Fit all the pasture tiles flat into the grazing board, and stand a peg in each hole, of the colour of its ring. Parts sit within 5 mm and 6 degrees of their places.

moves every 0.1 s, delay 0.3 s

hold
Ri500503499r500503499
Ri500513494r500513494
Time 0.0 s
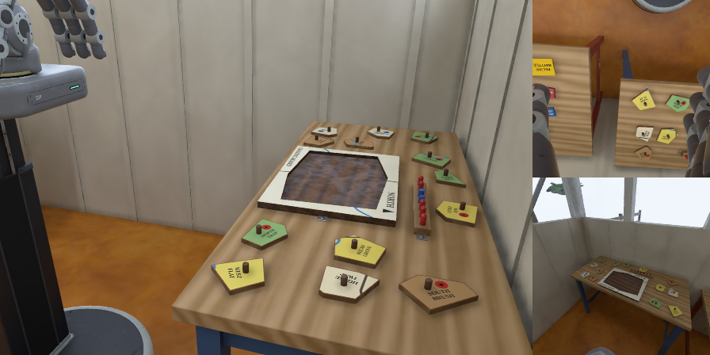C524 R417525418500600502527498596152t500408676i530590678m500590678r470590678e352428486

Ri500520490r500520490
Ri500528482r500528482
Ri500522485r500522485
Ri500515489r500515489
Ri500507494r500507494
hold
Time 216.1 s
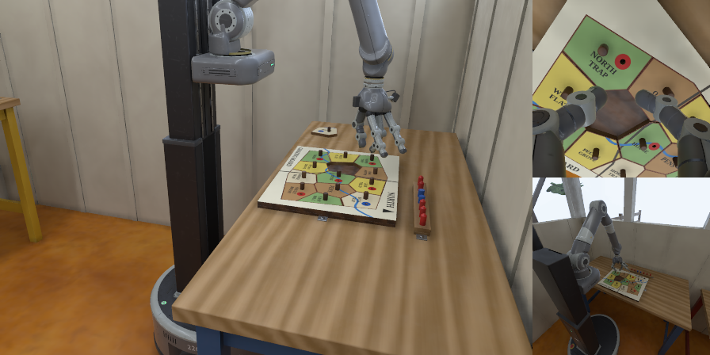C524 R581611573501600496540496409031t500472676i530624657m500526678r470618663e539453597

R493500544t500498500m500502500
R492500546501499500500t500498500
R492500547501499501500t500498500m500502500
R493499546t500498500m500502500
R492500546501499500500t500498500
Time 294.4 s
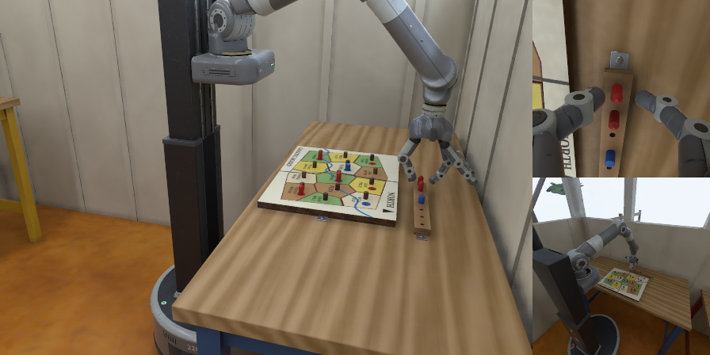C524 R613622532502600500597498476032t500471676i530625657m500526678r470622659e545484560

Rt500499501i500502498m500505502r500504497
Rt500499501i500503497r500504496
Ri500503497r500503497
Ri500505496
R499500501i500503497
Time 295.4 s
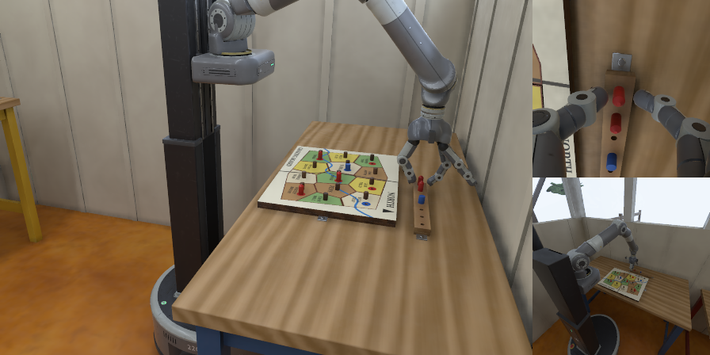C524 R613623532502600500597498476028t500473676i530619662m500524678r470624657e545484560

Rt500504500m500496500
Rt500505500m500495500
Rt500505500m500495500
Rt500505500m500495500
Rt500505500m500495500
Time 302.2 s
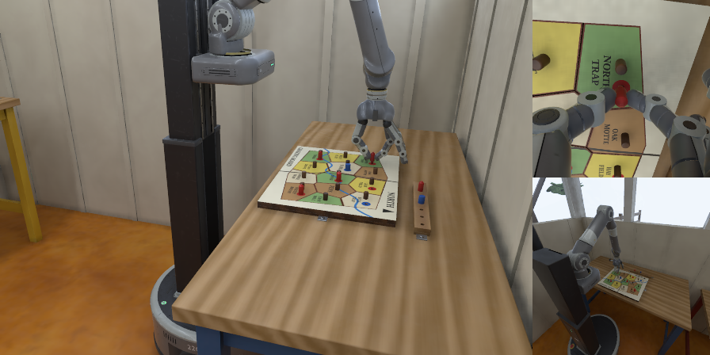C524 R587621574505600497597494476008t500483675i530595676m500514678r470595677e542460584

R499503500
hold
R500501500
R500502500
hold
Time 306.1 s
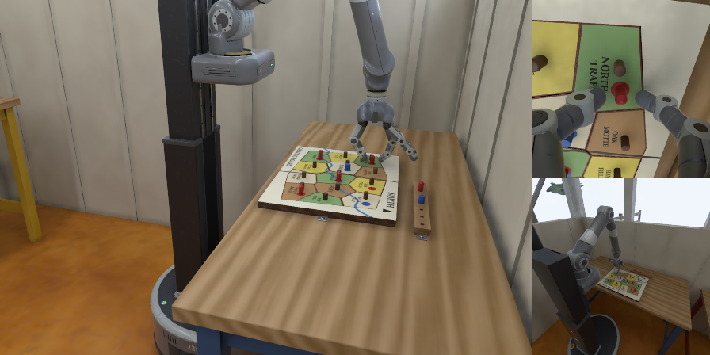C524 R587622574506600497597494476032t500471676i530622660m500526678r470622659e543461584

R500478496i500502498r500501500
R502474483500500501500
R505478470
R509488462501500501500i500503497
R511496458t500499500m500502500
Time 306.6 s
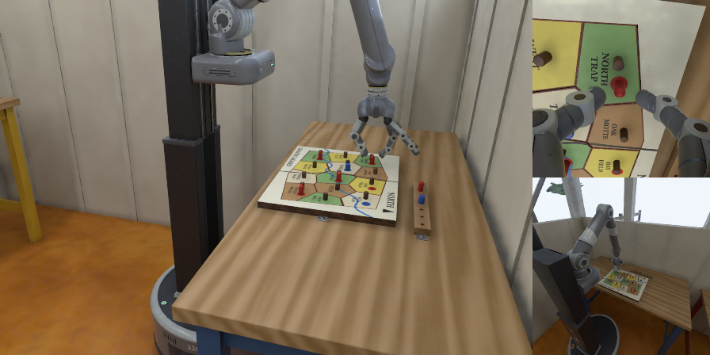C524 R587616574506600497597494476032t500471676i530623659m500526678r470625657e540457584

R511499457501500501500
R510499457t500497500m500504500
R509499456
R510500456500500500500t500496500m500503500
R511501456m500502500
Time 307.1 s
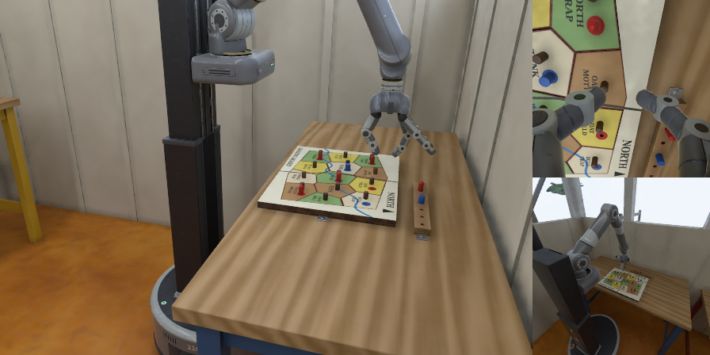C524 R592610553504600498597496476034t500470676i530622659m500528678r470625657e535459573

R511501455500500501500t500496500m500503500
R509500455
R509500455500501500500t500497500m500503500
R509504457501501500500
R509509461
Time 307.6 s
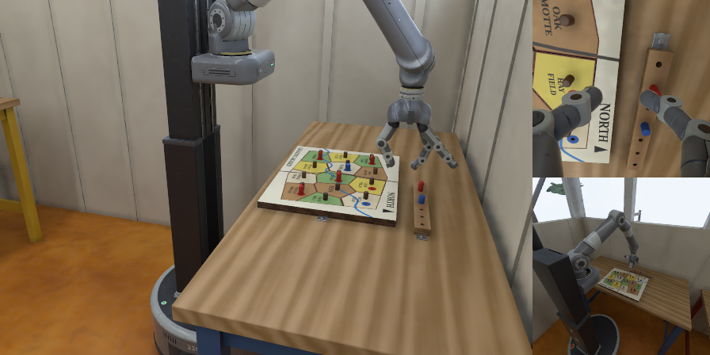C524 R598610528502600499597498476042t500466676i530622659m500532678r470625657e535468560

R508510470
R504506481
R501502492
hold
R501500500
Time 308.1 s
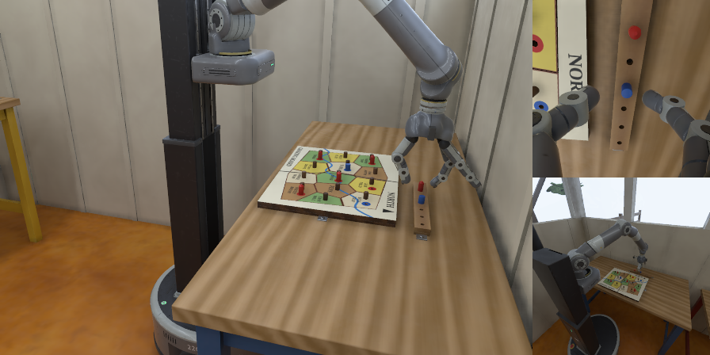C524 R603613506501600501597499475047t500463676i530622659m500534678r470625657e536483550

hold
R500501500
R500504500
R500507499i500502498m500499500
R501509499t500504499m500494498r500499501
R501510499500499500500t500504500m500495500r500500499
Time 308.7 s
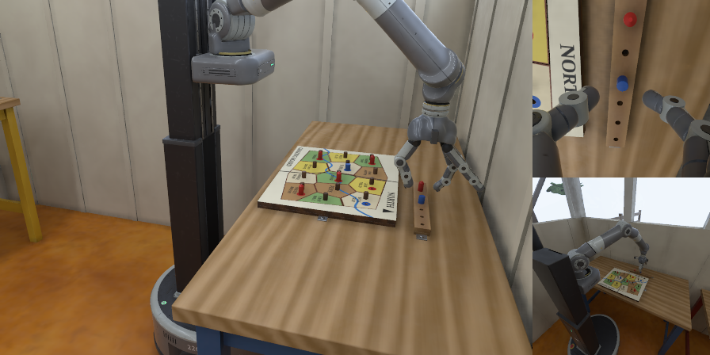C524 R603614504502600500597498475047t500463676i530622659m500534678r470625657e536484549

R502509500t500505500i500503497m500495500
R501508500t500504501m500497501r500501499
R500508500t500505500m500496500
R500507499t500505500m500496500
R500505499t500503499i500503497m500496499r500502498
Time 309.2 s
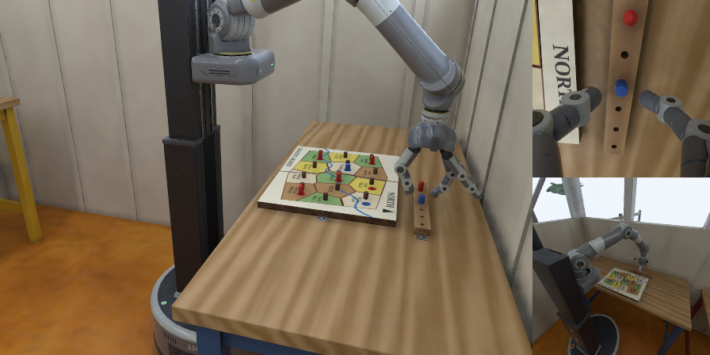C524 R604619504502600500597498476039t500467676i530621660m500530678r470622659e537488548

R500504500t500506498i500501499m500490497r500499501
R500503501t500502499i500504496m500497499r500502498
Rt500505499i500502498m500494498r500500499
R500501500t500499501i500505496m500505502r500504496
Rr500505496
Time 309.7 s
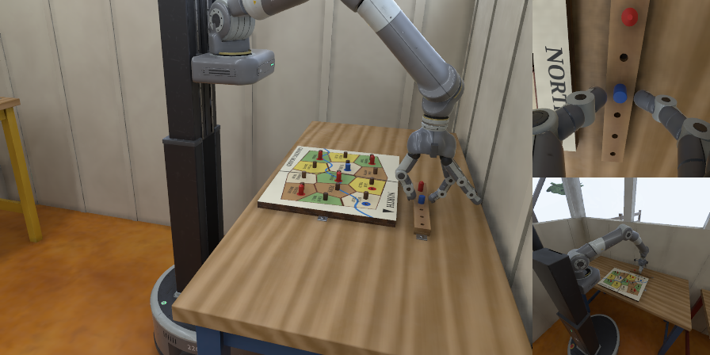C524 R604622503502600500597498476027t500472675i530620661m500523677r470622660e538491548

Rm500505502r500505496
Ri500504496r500505496
Rr500501499
R499500501i500503497
R499500501501501500500i500505496
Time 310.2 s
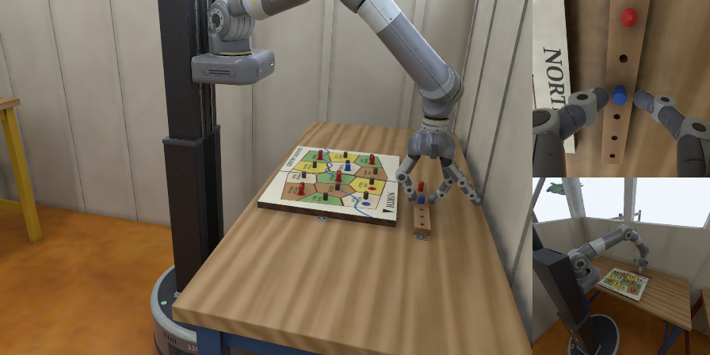C524 R604623503502600500597498476027t500474675i530622659m500524678r470624658e538491548

hold
R500500500500500500500i500503497
hold
hold
Rt500504500m500495500
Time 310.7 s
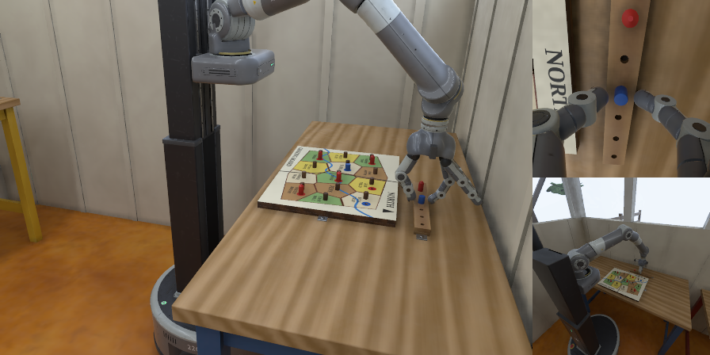C524 R604623504502600501597498475028t500473676i530624657m500525678r470624657e538491547

hold
Rt500504500m500495500
Rt500504500m500495500
Rt500504500m500495500
Rt500504500m500495500
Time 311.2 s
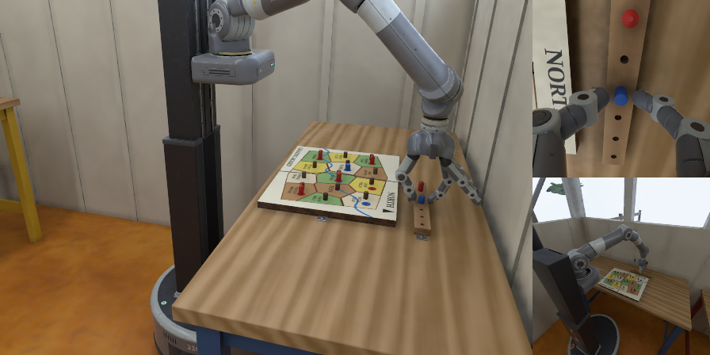C524 R604623504502600501597498476022t500475676i530625657m500522678r470624657e538491548

Rt500504500m500495500
Rt500501500i500499501m500496499
Rt500505498i500495504m500490496r500497503
Rt500509496i500493506m500484493r500493506
Rt500511495i500493506m500483492r500493506
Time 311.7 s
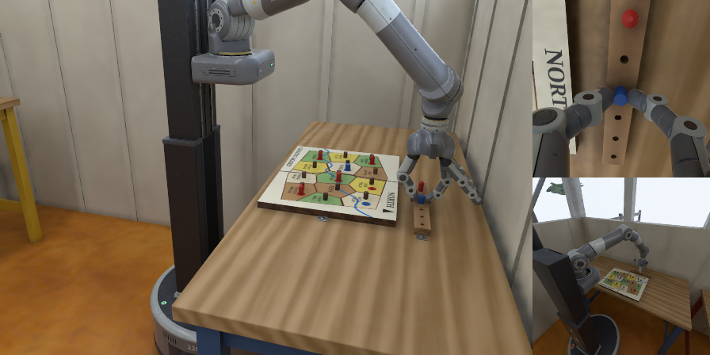C524 R604623504502600501597498476013t500480676i530625657m500516679r470624657e538491548

Rt500511496i500492506m500483493r500492506
Ri500492506r500492506
Ri500492506r500492506
Ri500492505m500483493r500492505
R500499500i500492505r500492505
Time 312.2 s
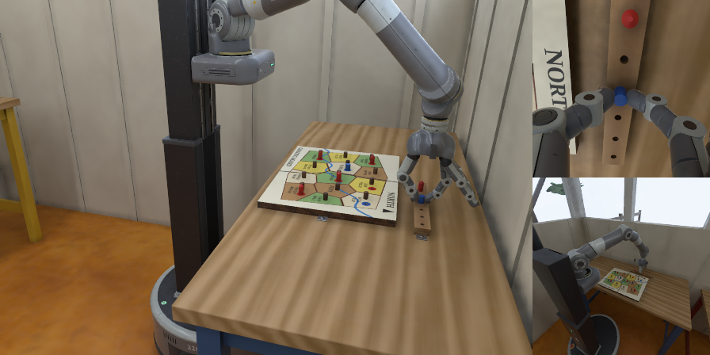C524 R604623504502600501597498476010t500481675i530616664m500515678r470616664e538491548

R500498500i500492505r500494504
R500496500i500492505r500493504
R499494501
R499493501i500496502r500497501
R499491500r500497501
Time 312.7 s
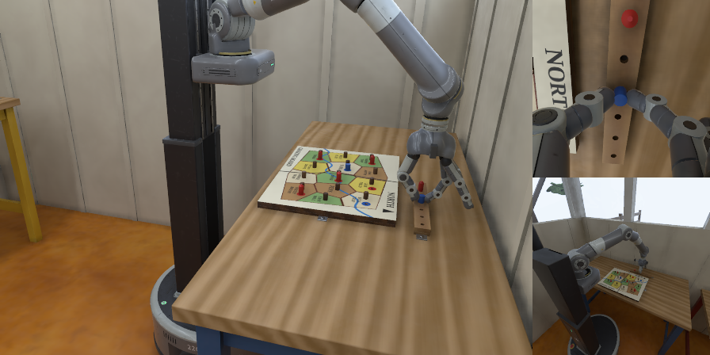C524 R604622504502600501597498476010t500481675i530604672m500515678r470605672e538491548

R499488500
R500484499i500498501r500496502
R497480499r500496502
R487477499500500499500
R476478500
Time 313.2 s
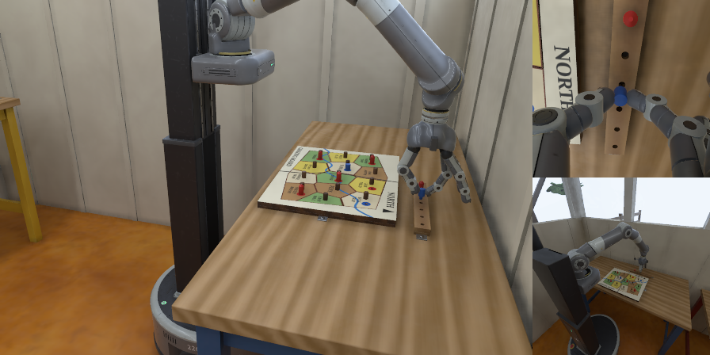C524 R603617504502600500597498476010t500481675i530599675m500515678r470599675e537487548

R466486498500500499500
R461496497
R459500496
R459501497500500499500
R460504498e475487492
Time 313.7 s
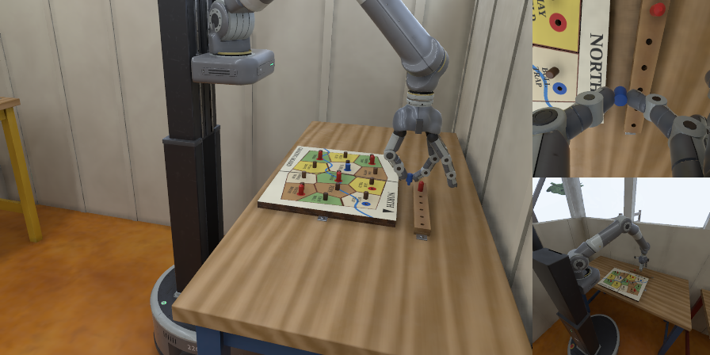C524 R591607503504600500597496476010t500481675i530597676m500515678r470595676e529475549

R463507499
R473508499
R484508499
R493504500
R498501500
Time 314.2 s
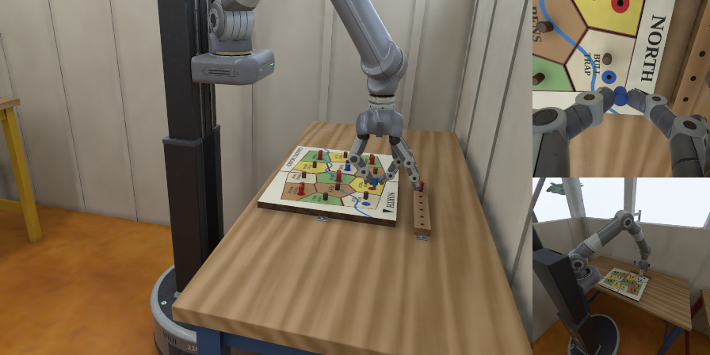C524 R570610502505600500597495476010t500481675i530597676m500515678r470595676e516466546

hold
hold
R500503500
R500506501499500500500
R500509501
R500510500
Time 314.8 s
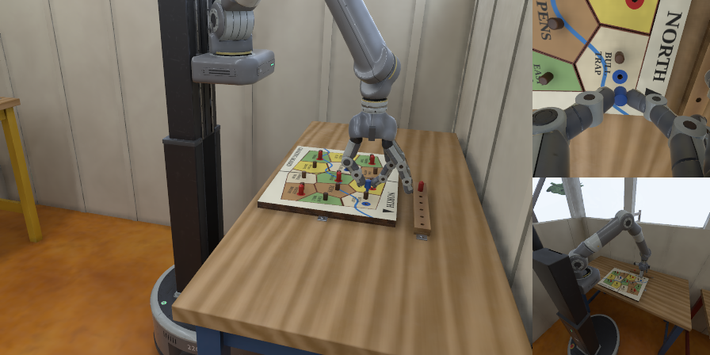C524 R567611501505600500597495476010t500481675i530597676m500515678r470595676e515466545

R500511500
R500510500
R501508500
R501506500
R500504500
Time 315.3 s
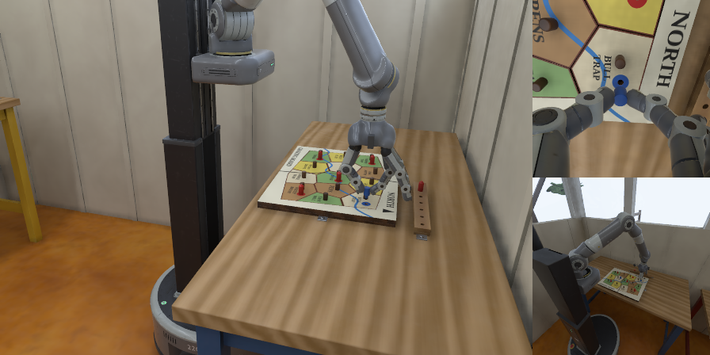C524 R567617502505600499597495476010t500481675i530597676m500515678r470595676e516469543

R499502500
R499501501
hold
hold
hold
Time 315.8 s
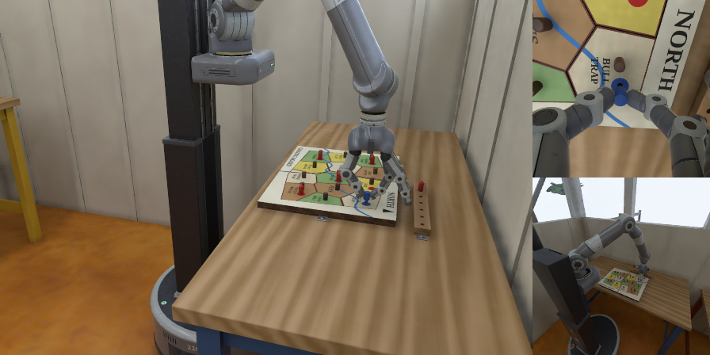C524 R567619501505600499597495476010t500481675i530597676m500515678r470595676e517471542

hold
R501500500
R501501501
hold
R500501500
R500501500
R500502500
hold
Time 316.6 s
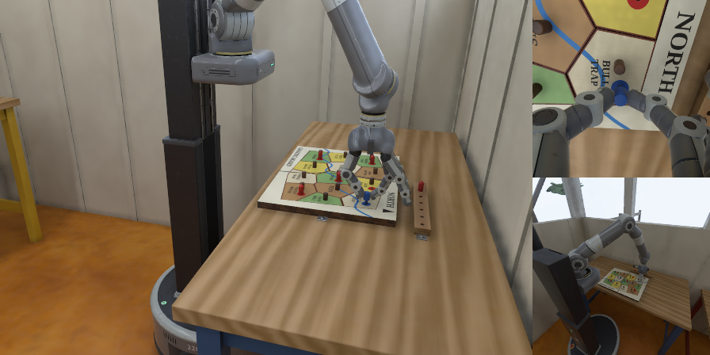C524 R567620502505600499597495476010t500481675i530597676m500515678r470595676e518471543

R500501500
R500501500
R500502500
R500502500
R500502500
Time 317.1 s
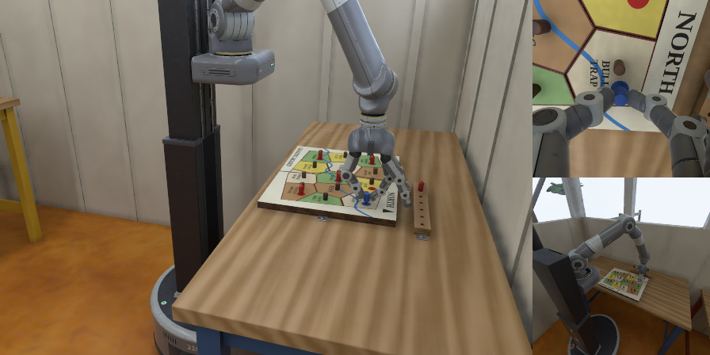C524 R568621502505600499597495476010t500481675i530597676m500515678r470595676e518472542

R500502500
R500502500
R500502500
R500502500
hold
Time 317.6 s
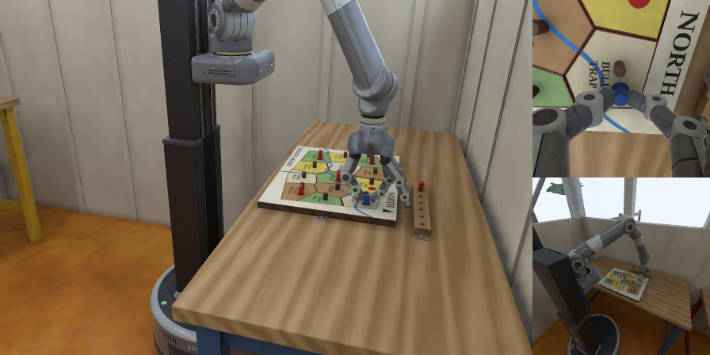C524 R567622502505600499597495476010t500481675i530597676m500515678r470595676e518473542

R501501500
hold
R500501500
R500501501
R500501501
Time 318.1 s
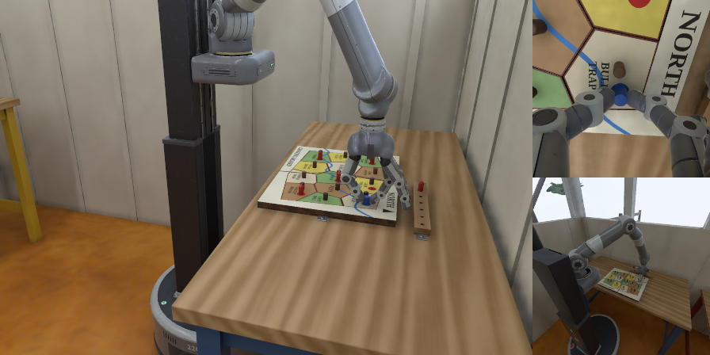C524 R568623502505600499597495476010t500481675i530597676m500515678r470595676e519473542

hold
R500502501
hold
R500503501
R500500500
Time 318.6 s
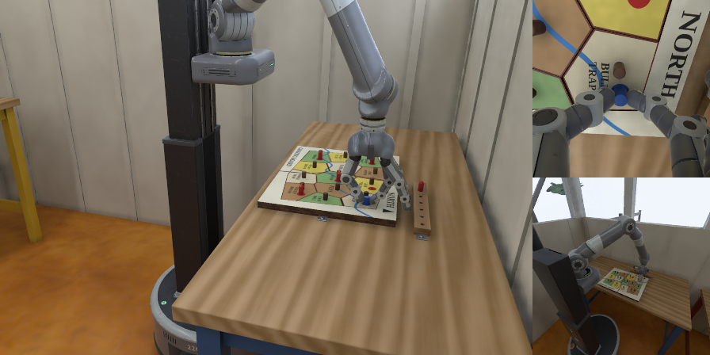C524 R568623502505600499597495476010t500481675i530597676m500515678r470595676e519474542

hold
hold
hold
hold
hold
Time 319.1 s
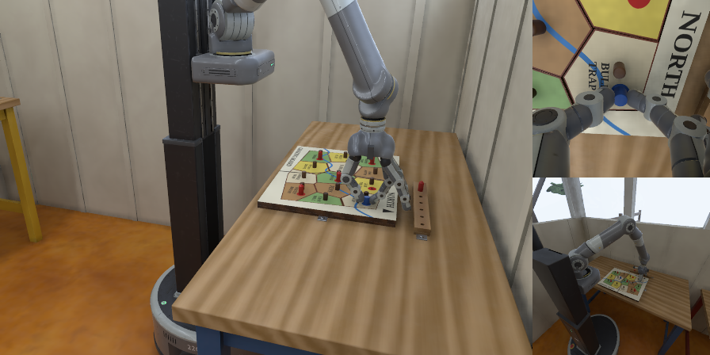C524 R568623502505600499597495476010t500481675i530597676m500515678r470595676e519474542

R500500501t500505498m500491497
Rt500501500m500499500
Rt500498500m500501500
Rt500497500m500503500
Rt500496500m500503500
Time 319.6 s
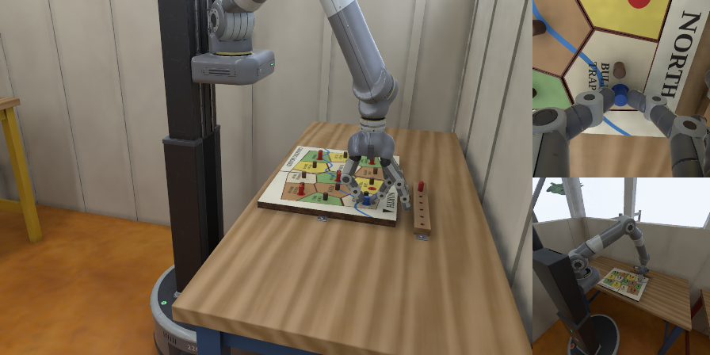C524 R568623502505600499597495476010t500481675i530597676m500515678r470595676e519474542

hold
Rt500499500i500503498m500503500r500504498
hold
Rt500496500i500512493m500505499r500513493
R500499500i500516490r500517490
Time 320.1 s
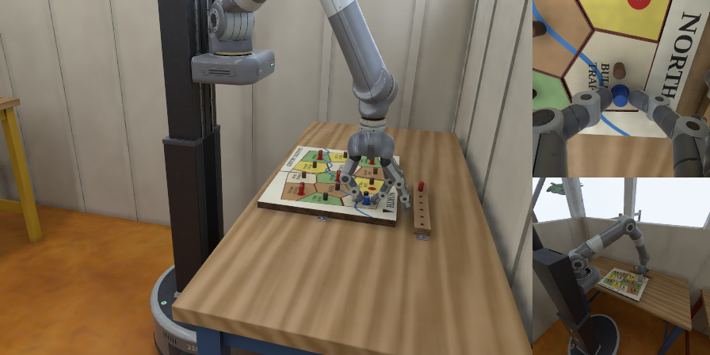C524 R568623502505600499597495476018t500478675i530597676m500519678r470595676e519474542

R500498500t500493500i500518488m500507500r500516490
R500497500i500514490r500515489
R499497500i500511492r500511491
Ri500507495r500508493
Ri500504497r500505496
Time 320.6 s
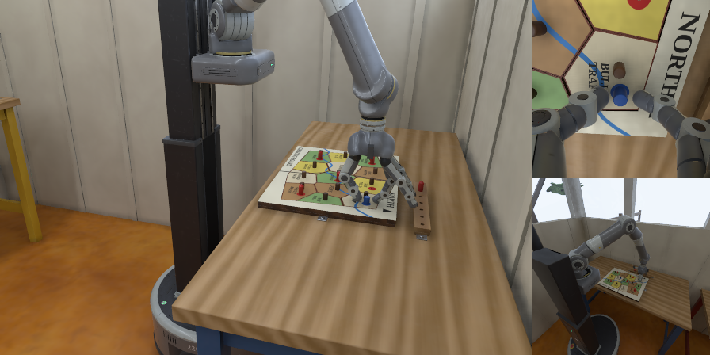C524 R568623502505600499597495476027t500473675i530613666m500524678r470612667e519473542

hold
hold
R501490500
R502479501
R510474505
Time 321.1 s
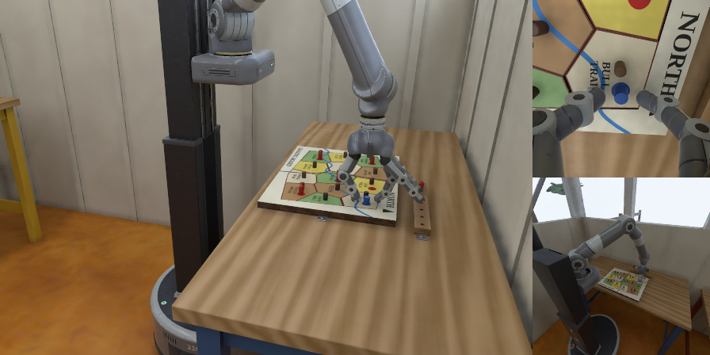C524 R567622502505600499597495476034t500470675i530624658m500528678r470625657e518473542

R520476510500500501500t500499500m500502500
R531484514
R537493517t500497500m500503500
R537498519501500501500
R537500519t500496500m500504500
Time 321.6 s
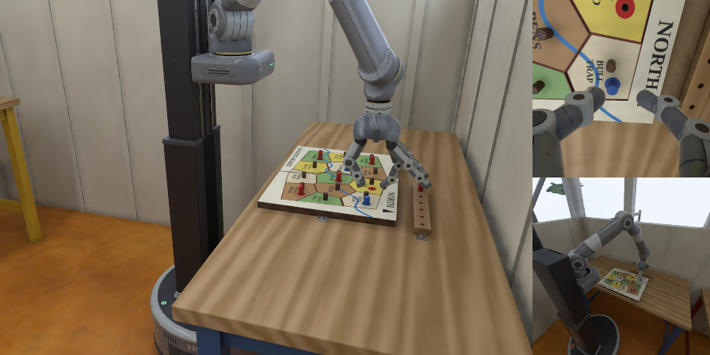C524 R572612504505600499597495476034t500470675i530624657m500528678r470625657e518467547

R537500519500500501500m500503500
R537501519t500496500m500504500
R537504518500500500500m500502500
R535508517
R527508513500500500500
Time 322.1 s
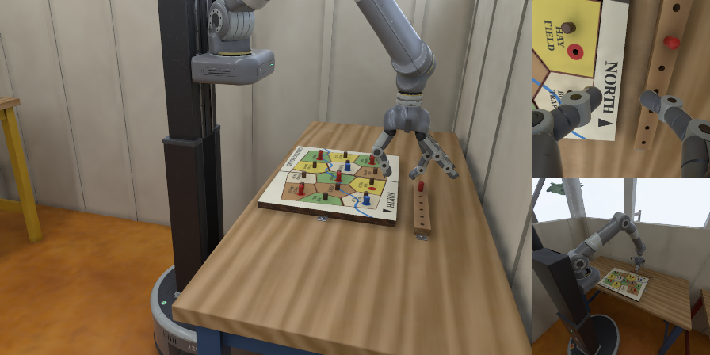C524 R593610514503600500597497476043t500466676i530624657m500532678r470625657e530471553

R517507508
R507504504
hold
hold
hold
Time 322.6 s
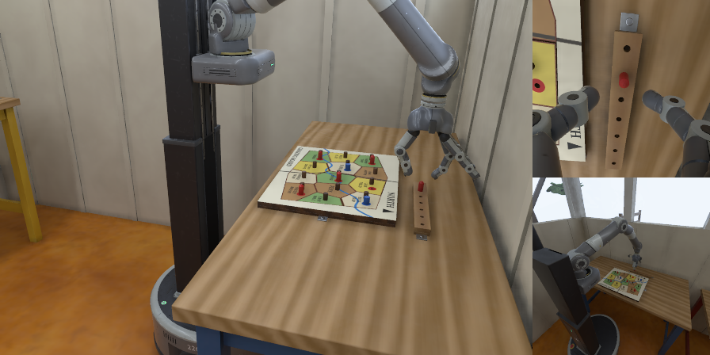C524 R609614522502600500597498476047t500463676i530624657m500534678r470625657e541479558

R500503500501500500500
R500506500t500503500m500497500
R500509500m500495499
R500511500m500497500
R500510500t500504500m500496500
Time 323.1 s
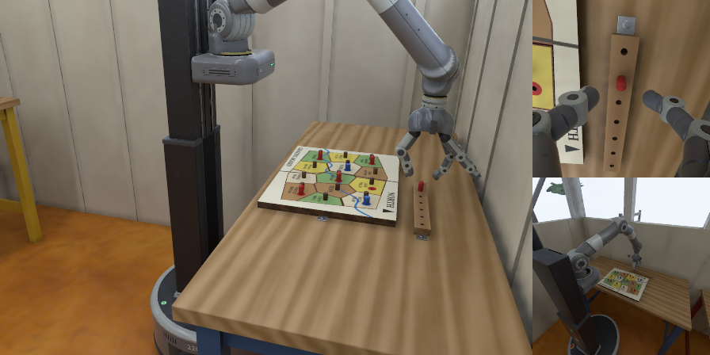C524 R609614523502600500597498476047t500463676i530624657m500534678r470625657e541479558

R500508500t500501500m500498500
R500507501t500505499i500498502m500492498r500498502
R500506501t500504500i500500499m500496500r500500499
R501505500
R501504500t500503501
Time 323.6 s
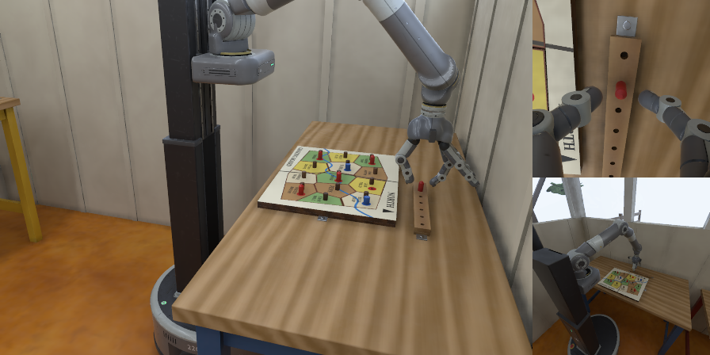C524 R609620523502600501597498476038t500467676i530624657m500529678r470625657e542483557

R500504500t500502500i500503497m500497500r500503498
R500503500t500502500m500499500
Rt500503499i500504496m500495499
Rt500501500i500503497m500501500r500502498
hold
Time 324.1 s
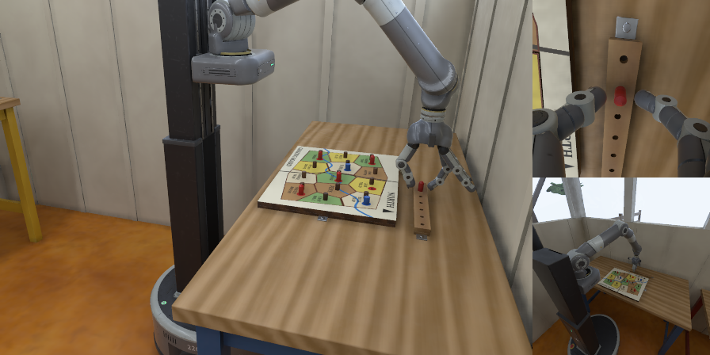C524 R610622523502600500597498476030t500472676i530620661m500525678r470620661e543485556

Ri500503497r500501499
Rt500503501i500506494m500497501
Rt500504500
Rt500505500m500496500
Rt500505500m500494500
Rt500505500m500494500
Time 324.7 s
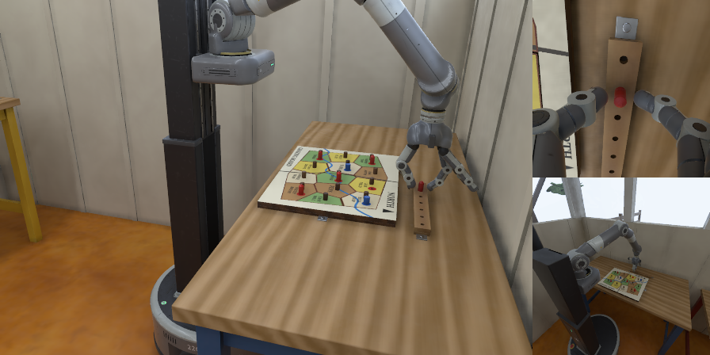C524 R610623523502600500597498476027t500473676i530618663m500524678r470624657e543485556

Rt500505500m500495500
Rt500505500m500494500
Rt500505500m500494500
Rt500502499m500495498r500499501
Rt500506497i500503498m500489495r500495505
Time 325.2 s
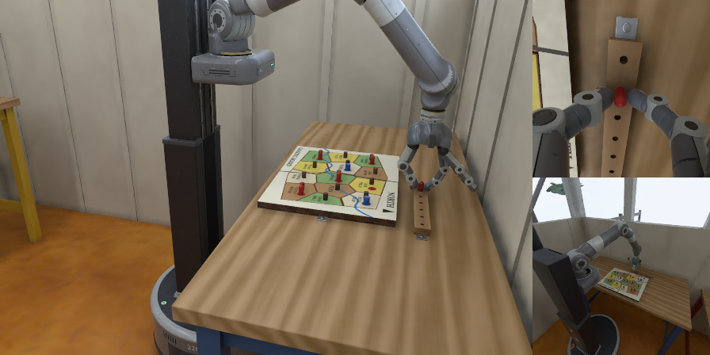C524 R610623523502600500597498476013t500480676i530619662m500516678r470625657e543485556

Rt500510495i500499501m500483491r500493506
Rt500511495i500495504m500483492r500493506
Rt500512496i500491506m500483493r500492506
Rt500511496i500492506m500483493r500492506
Ri500493505r500492506
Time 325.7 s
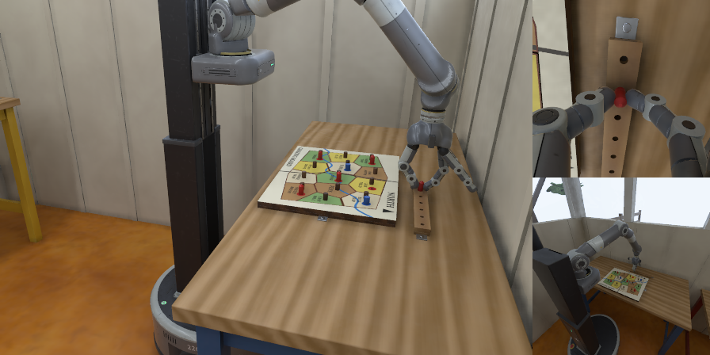C524 R610623523502600500597498476008t500482676i530620661m500514678r470621660e543485556

Ri500492505r500492505
Ri500494503r500492505
hold
R500498500i500495502r500493504
R500496499i500493504
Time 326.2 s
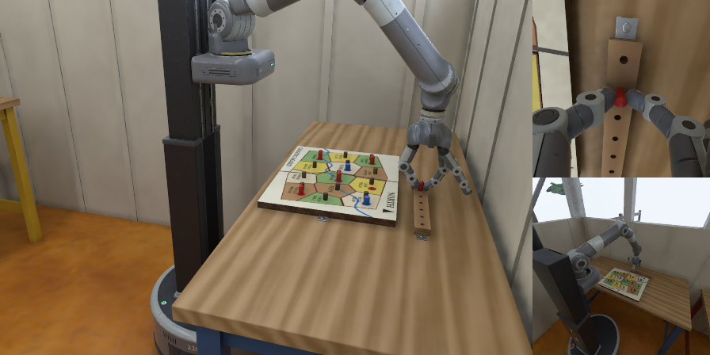C524 R610623523502600500597498476008t500482675i530608670m500514678r470610669e543485556

R500495499i500492504
R500494500i500494503m500482492r500497501
R500493500
R500490500i500498501r500497501
R499483500r500496501
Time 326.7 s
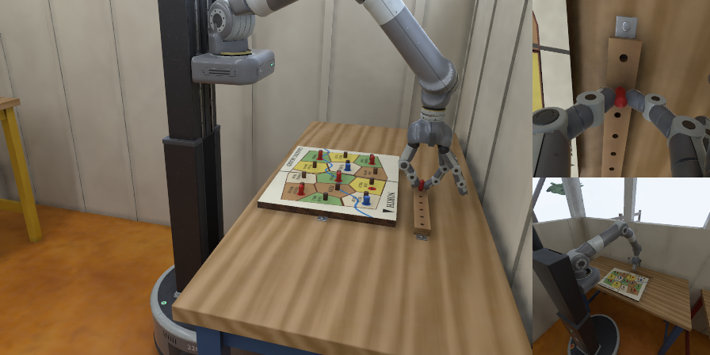C524 R610621523502600500597498476008t500482675i530599675m500514678r470600674e543484556

R495476501
R482476502
R469480502500500499500
R459488503
R454496503500500499500
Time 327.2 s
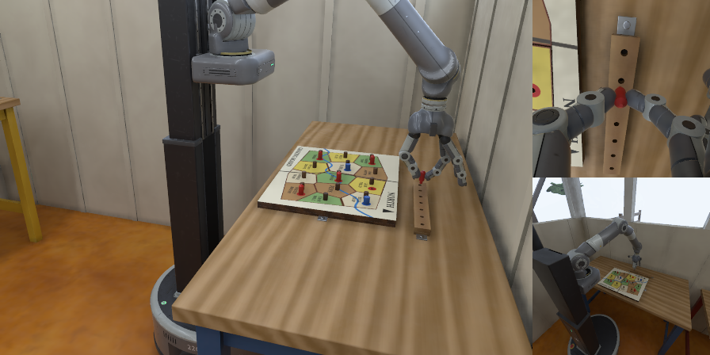C524 R609614523502600500597498476008t500482675i530595676m500514678r470595676e540478558

R454502504
R456505503500500500500
R467507502500500500500
R480509502500500500500
R491506501
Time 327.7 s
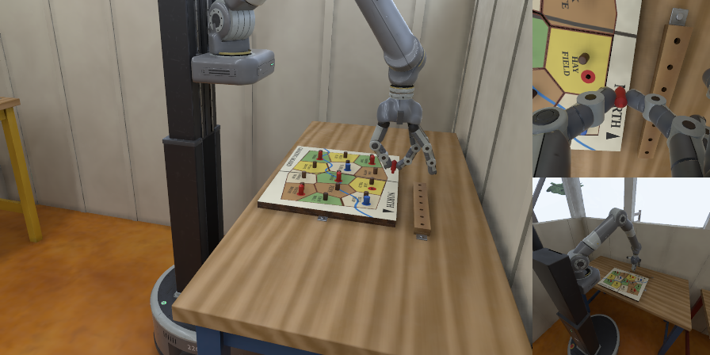C524 R587608524505600500597495476008t500482675i530595676m500514678r470594676e527463558

hold
hold
hold
R501504501499500500500
R501507502498500500500
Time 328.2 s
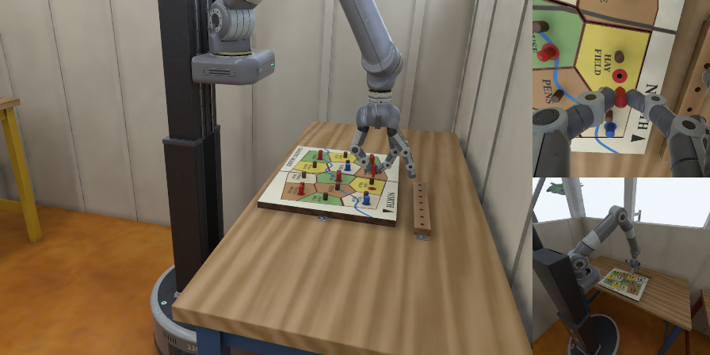C524 R576611525505600499597495476008t500482675i530595676m500514678r470594676e523461557

R500509502498500500500
R500510501
R499511501
R499510500
R500508500
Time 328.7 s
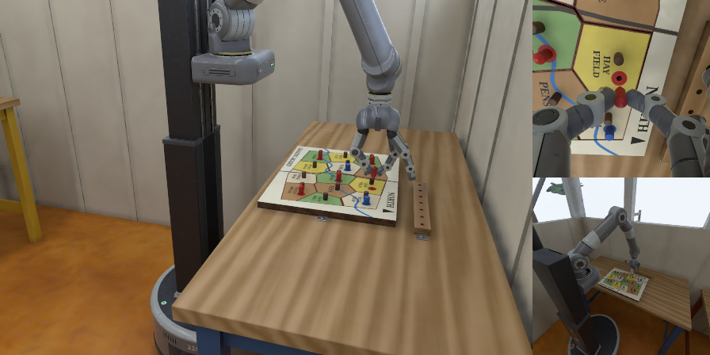C524 R577614525505600497597494476008t500482675i530595676m500514678r470594676e526462557

R501506500
R501504500
hold
R500500499
hold
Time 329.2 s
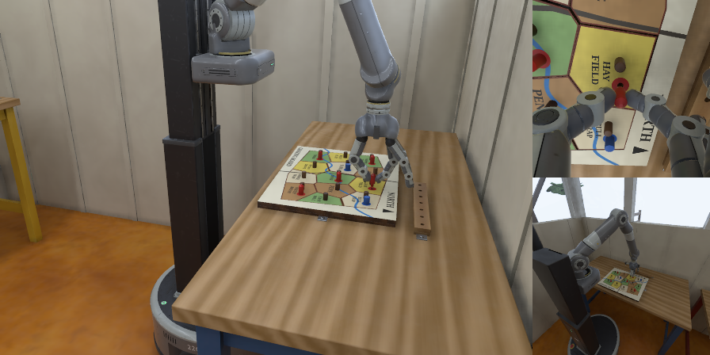C524 R577619526505600497597494476008t500482675i530595676m500514678r470594676e528465556

R500500500
hold
hold
hold
hold
R500501501
